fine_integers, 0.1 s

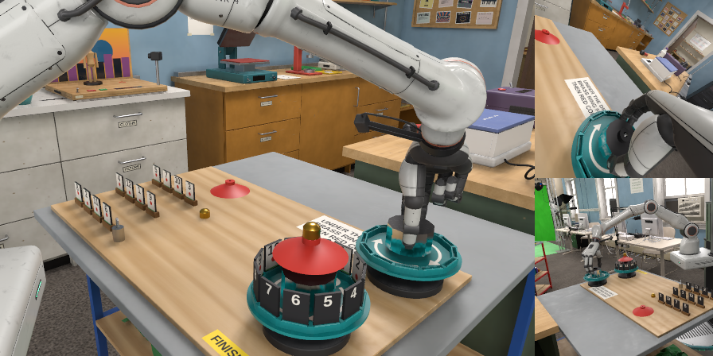R 810 81 120, -1 0 -100, 63 78 0, 74, tips 22 17 177, 34 113 178, 9 112 178, -15 61 80, -31 60 72. Base. Camera 335 -515 465, 29 89 -34, 95 -31 2
81007,8096,12013,-10475,-29483,-4,7446,2162,1688,17689,3394,11288,17818,900,11239,17825,-1450,6086,7970,-3130,5966,7203,0,0,0

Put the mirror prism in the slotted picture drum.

80908,8050,11588,-12806,-28621,46,5972,2333,3292,17581,3302,10442,17788,895,10422,17608,-1481,6122,7957,-3071,5963,7186,-20,6,-1
